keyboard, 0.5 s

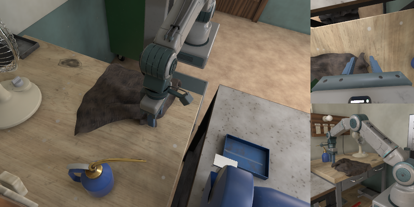R 43 531 351, 5 100 -3, -44 0 -90, 44. Camera 590, 6 79 60, 100 -8 0

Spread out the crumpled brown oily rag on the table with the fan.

> d1 f34 s1
